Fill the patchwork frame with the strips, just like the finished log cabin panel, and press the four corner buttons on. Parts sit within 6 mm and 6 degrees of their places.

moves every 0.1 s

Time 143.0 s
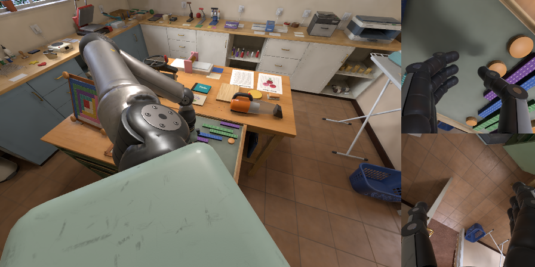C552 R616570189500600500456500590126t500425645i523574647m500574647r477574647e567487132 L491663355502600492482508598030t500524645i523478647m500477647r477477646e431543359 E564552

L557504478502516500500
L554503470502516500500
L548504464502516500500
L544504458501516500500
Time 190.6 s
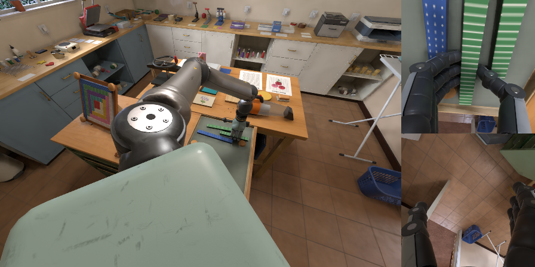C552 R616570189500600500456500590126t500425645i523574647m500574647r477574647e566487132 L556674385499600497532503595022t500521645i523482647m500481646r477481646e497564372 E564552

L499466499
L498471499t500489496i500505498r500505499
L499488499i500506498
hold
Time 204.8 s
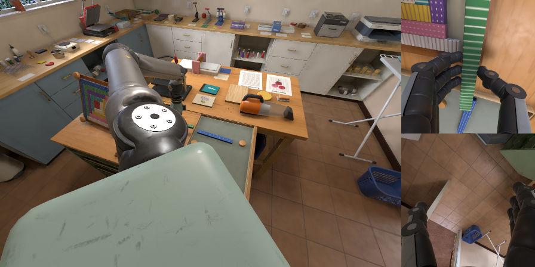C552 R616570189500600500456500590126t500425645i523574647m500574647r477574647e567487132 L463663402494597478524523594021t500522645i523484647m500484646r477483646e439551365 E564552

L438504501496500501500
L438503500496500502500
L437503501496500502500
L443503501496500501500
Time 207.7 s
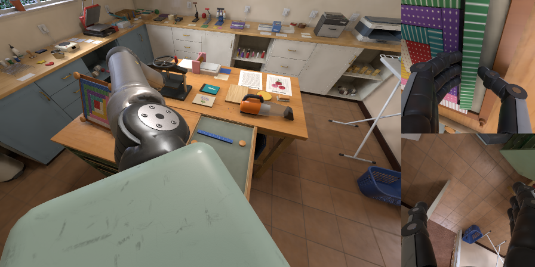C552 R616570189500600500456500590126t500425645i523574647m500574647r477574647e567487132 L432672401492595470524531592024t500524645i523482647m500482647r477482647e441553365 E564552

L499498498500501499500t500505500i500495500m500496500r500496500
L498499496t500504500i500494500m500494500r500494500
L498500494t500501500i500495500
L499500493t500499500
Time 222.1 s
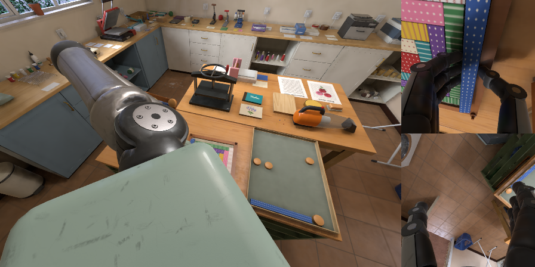C552 R616569189500600500456500590126t500425645i523574647m500574647r477574647e567487133 L483670347520598501405519523025t500524645i523482647m500482647r477482647e418544349 E564552

L502500500493502499500t500504500i500494500m500494500r500494500
L502501499t500502500i500494500
L502501499500500500500t500500499
L502500499
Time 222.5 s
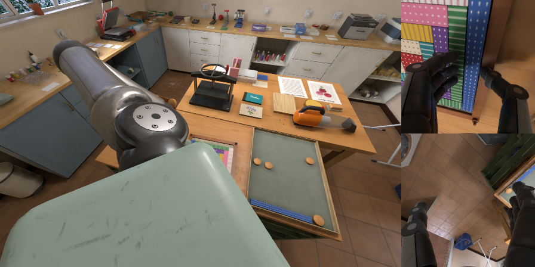C552 R616569189500600500456500590126t500425645i523574647m500574647r477574647e567487132 L484670346521598495405521524032t500527646i523477647m500477647r477477647e419544350 E564552

Lr500500499
Lr500500499
L500501500
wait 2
L497500500
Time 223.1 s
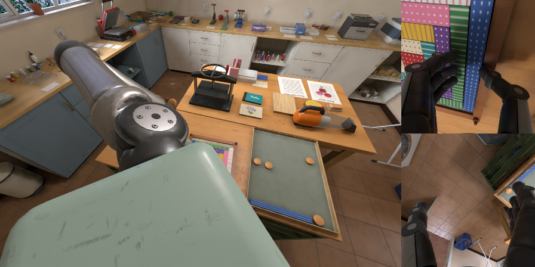C552 R616569189500600500456500590126t500425645i523574647m500574647r477574647e567487132 L485670346520598495405521524032t500526645i523476647m500476647r477476646e419544350 E564552

L495498500
L495492500
L497487499500500501500e491496490
L500484499501500504500
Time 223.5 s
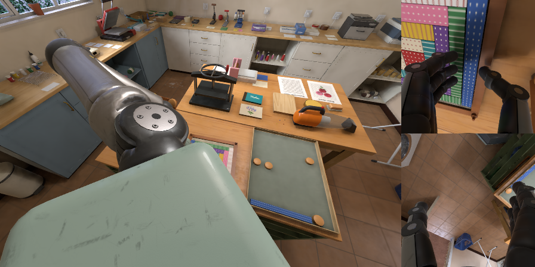C552 R616569189500600500456500590126t500425645i523574647m500574647r477574647e567487132 L483667346520598495405520524032t500526645i523476647m500476647r477476646e416542347 E564552

L503485499502500506500
L502491500501500505500
L501498500
hold
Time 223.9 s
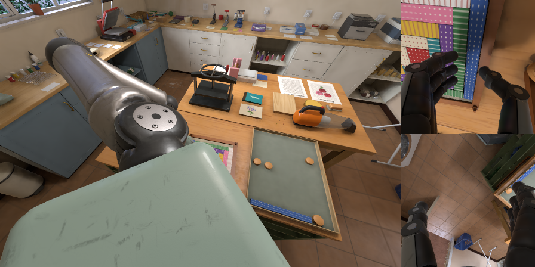C552 R616569189500600500456500590126t500425645i523574647m500574647r477574647e567487132 L484662346514599497404514524032t500526645i523476647m500476647r477476646e417542348 E564552

hold
hold
hold
B501498500
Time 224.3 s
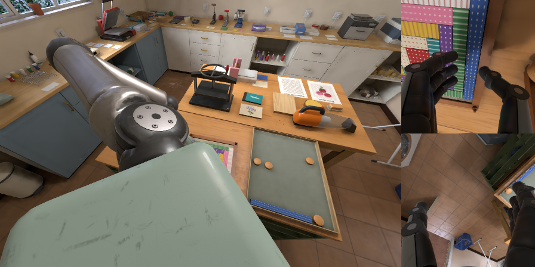C552 R616569189500600500456500590126t500425645i523574647m500574647r477574647e567487132 L484662346514599497404514524032t500526645i523476647m500476647r477476646e417542348 E564552

B506494500
L500500499 B513487500
B520480501
B525473501
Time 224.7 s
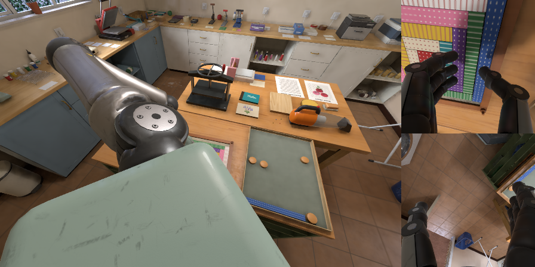C552 R616569189500600500456500590126t500425645i523574647m500574647r477574647e566487133 L484662346514599497404515524032t500526645i523476647m500476647r477476646e416542348 E564552

B531468501
B536463501
B540459501
B543455501
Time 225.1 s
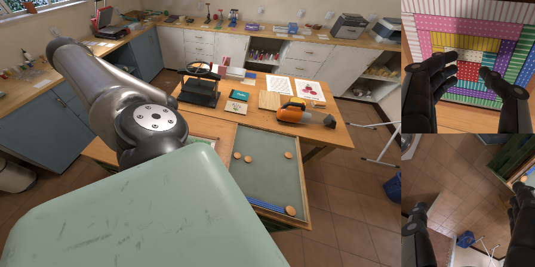C552 R616569189500600500456500590126t500425645i523574647m500574647r477574647e564487133 L484662346514599497404514524032t500526645i523476647m500476647r477476646e415542349 E564552

B546452501
B548450501
B547451501
B547451502
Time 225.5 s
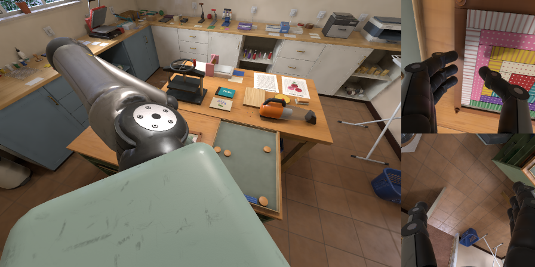C552 R616570189500600500456500590126t500425645i523574647m500574647r477574647e566487133 L484662346514599497404514524032t500526645i523476647m500476647r477476646e417542348 E564552

B546452502
L499501500 B544455501
B540458501
B536462501
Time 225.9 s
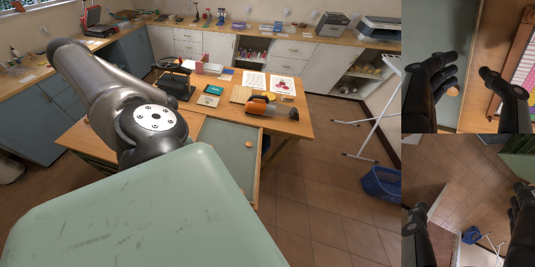C552 R616570189500600500456500590126t500425645i523574647m500574647r477574647e563487134 L484662346514599497404514524032t500526645i523476647m500476647r477476646e414542349 E564552

B531468501
B526473500
B520479500
B514486500
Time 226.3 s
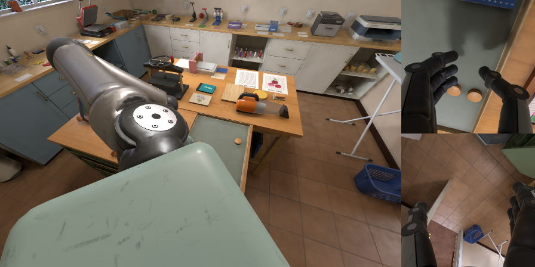C552 R616570189500600500456500590126t500425645i523574647m500574647r477574647e565487133 L483662347513599497404514524032t500526645i523476647m500476647r477476646e416542349 E564552

B507493501
hold
hold
hold
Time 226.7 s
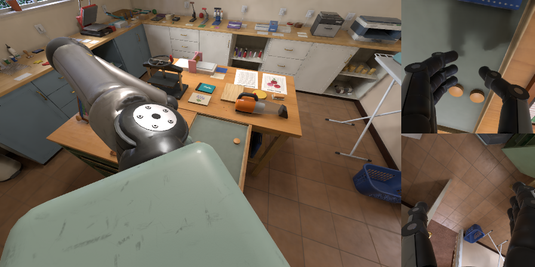C552 R616569189500600500456500590126t500425645i523574647m500574647r477574647e567487132 L484662346514599497404514524032t500526645i523476647m500476647r477476646e418542348 E564552

hold
hold
hold
hold
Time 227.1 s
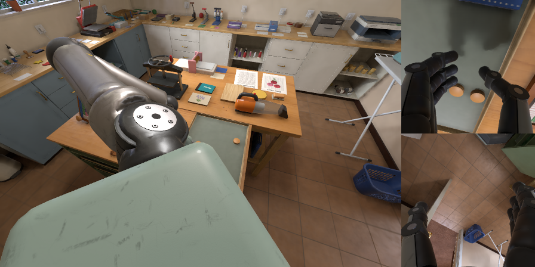C552 R616569189500600500456500590126t500425645i523574647m500574647r477574647e567487133 L484662346514599497404514524032t500526645i523476647m500476647r477476646e417542348 E564552

hold
hold
L502500499500502500500i500499500m500499500r500499500
L516499497500510500500t500501500r500498500
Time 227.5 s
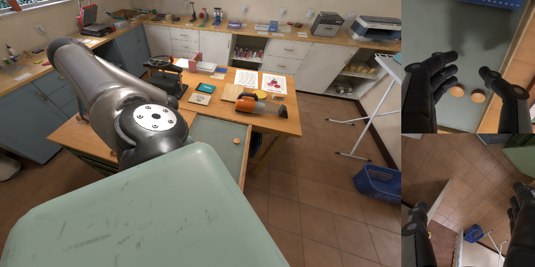C552 R616569189500600500456500590126t500425645i523574647m500574647r477574647e567487133 L485662346514599496405514527033t500526645i523476647m500476647r477476647e418542348 E564552

L530498494500520500500
L538498491500524500500m500499500r500499500
L541498486500525500500
L542498480500525500500
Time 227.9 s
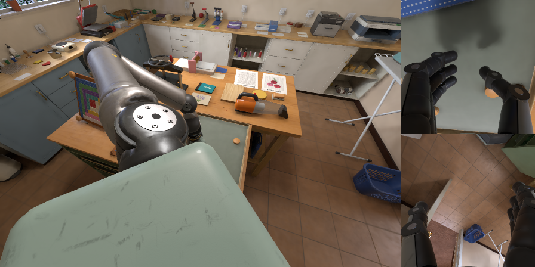C552 R616569189500600500456500590126t500425645i523574647m500574647r477574647e567487132 L501661341512599492420514558034t500527645i523475647m500475647r477475647e430547359 E564552

L543497475500525500500
L544498471500525500500
L545501467500525500500
L541502462500524500500
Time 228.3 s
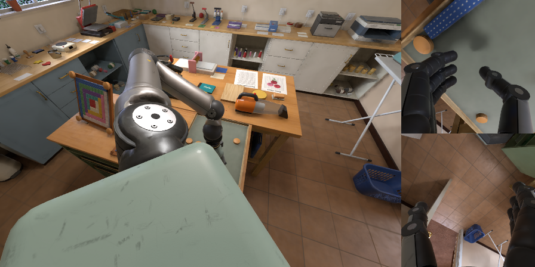C552 R616569189500600500456500590126t500425645i523574647m500574647r477574647e567487132 L518660330508599488444514581034t500527645i523475647m500475647r477475647e454556371 E564552

L536501457500525500500e572519512
L530501456500525500500e571515506
L525503456501525500500e571515499
L519504457500524500500e564515493
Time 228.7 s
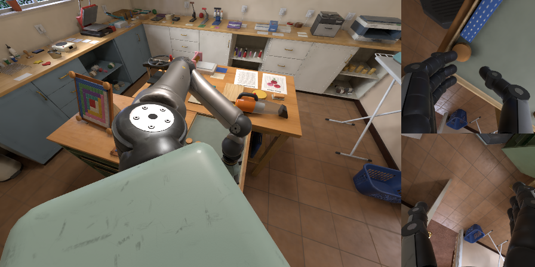C552 R616569189500600500456500590126t500425645i523574647m500574647r477574647e566487132 L533661309502599486482514597034t500527645i523475647m500475647r477475647e485564373 E564552

L515504458500524500500e559514489
L511505461500525500500e554513485
L508506465500523500500e548511483
L503504478500514500500
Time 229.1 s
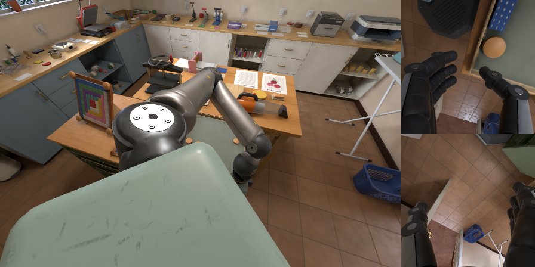C552 R616570189500600500456500590126t500425645i523574647m500574647r477574647e566487132 L537663293497599486516514598035t500527645i523475647m500475647r477475647e509570367 E564552

hold
hold
hold
hold
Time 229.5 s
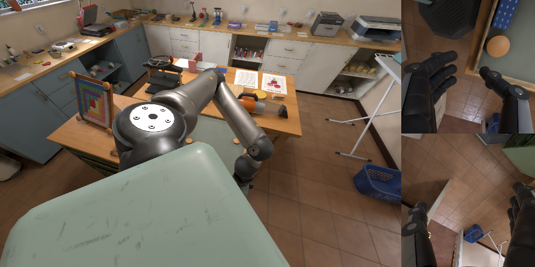C552 R616569189500600500456500590126t500425645i523574647m500574647r477574647e567487132 L537663293497599486517514598035t500527645i523475647m500475647r477475647e512570366 E564552

hold
L499507501495500501500
L498513504490500501500
L498515506488500501500
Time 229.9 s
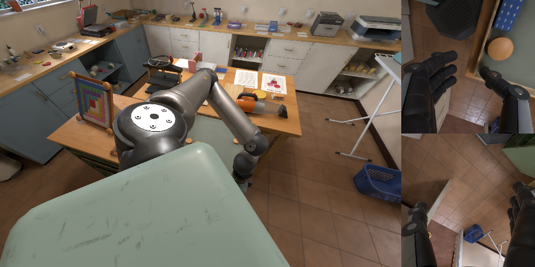C552 R616570189500600500456500590126t500425645i523574647m500574647r477574647e566487132 L537666294496597477517523596035t500527645i523475647m500475647r477475647e505571368 E564552

L498514505489500501500
L499513503493500501500
L499512502
L499509505
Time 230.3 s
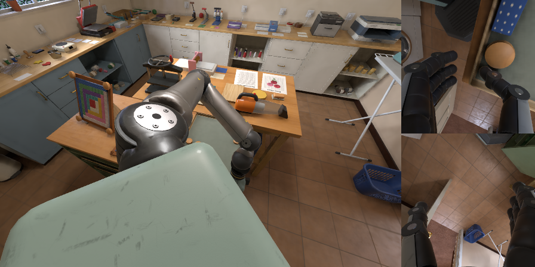C552 R616570189500600500456500590126t500425645i523574647m500574647r477574647e567487132 L537671295494595469517531593035t500527645i523475647m500475647r477475647e499573369 E564552

L498505509
L498502511
L499501511
L500501507
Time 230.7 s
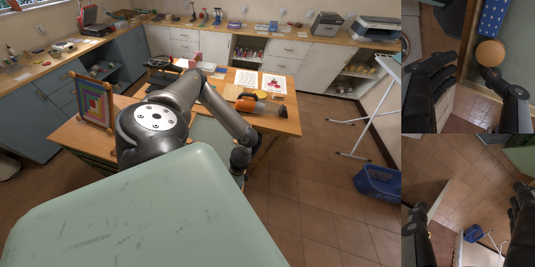C552 R616570189500600500456500590126t500425645i523574647m500574647r477574647e567487132 L537672300494595469517531593035t500527645i523475647m500475647r477475647e496572370 E564552

L500500502
L500495498
L500489497
L498484498
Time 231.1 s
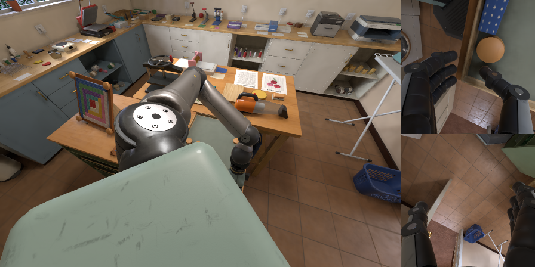C552 R616570189500600500456500590126t500425645i523574647m500574647r477574647e566487132 L537670299495595469517531593035t500527645i523475647m500475647r477475647e495571371 E564552

L497483499
L498489499
hold
hold
hold
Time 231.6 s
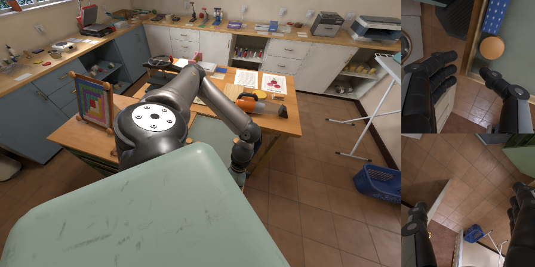C552 R616570189500600500456500590126t500425645i523574647m500574647r477574647e567487132 L536665299494595469517531593035t500527645i523475647m500475647r477475647e495569371 E564552

L485499507505500499500
L471497514510500498500
L467497515511500497500
L471500514511500498500
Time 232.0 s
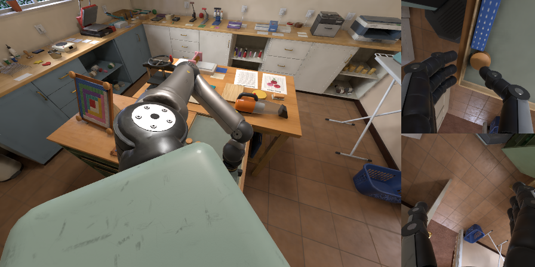C552 R616570189500600500456500590126t500425645i523574647m500574647r477574647e566487132 L529664303496598478517522596035t500527645i523475647m500475647r477475647e488567373 E564552

L482501509
L495501503502500500500
hold
L499501499
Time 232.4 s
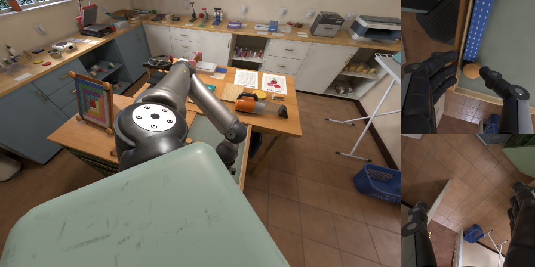C552 R616570189500600500456500590126t500425645i523574647m500574647r477574647e566487132 L523664307498599486518514597035t500527645i523475647m500475647r477475647e485567373 E564552

hold
hold
L498501499
hold
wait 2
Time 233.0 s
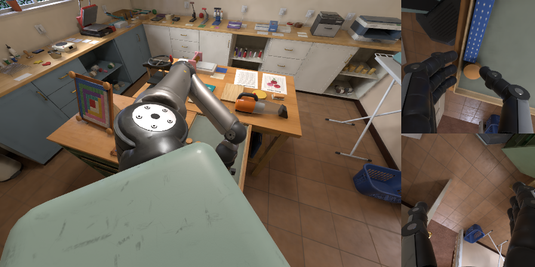C552 R616570189500600500456500590126t500425645i523574647m500574647r477574647e567487132 L523664306498599486518514597035t500527645i523475647m500475647r477475647e485567373 E564552

L498506500496500501500
L498511500491500502500
L498514501488500502500
L499514501489500501500
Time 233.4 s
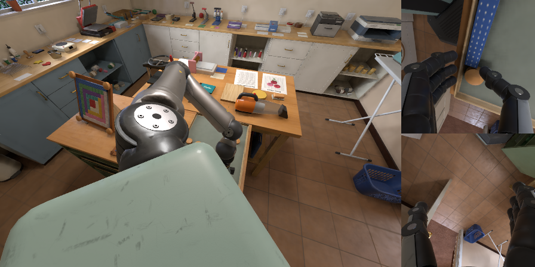C552 R616570189500600500456500590126t500425645i523574647m500574647r477574647e567487132 L522668306495596473517527595035t500527645i523475647m500475647r477475647e480567373 E564552

L500513501493500500500e495499500
L501511500e502500500
L504508498
L507504496
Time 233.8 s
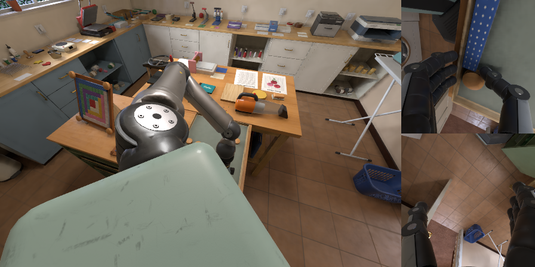C552 R616569189500600500456500590126t500425645i523574647m500574647r477574647e567487132 L524672306495595469517531593035t500527645i523475647m500475647r477475647e480568373 E564552

L510502496
L510500497
L506500498
L501499499
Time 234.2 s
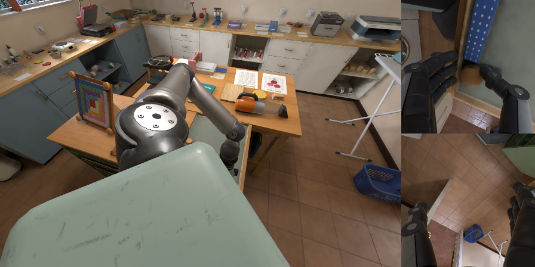C552 R616570189500600500456500590126t500425645i523574647m500574647r477574647e566487132 L527672305495595469517531593035t500527645i523475647m500475647r477475647e484569372 E564552

L498495500
L496490500
L497485500
L498483500
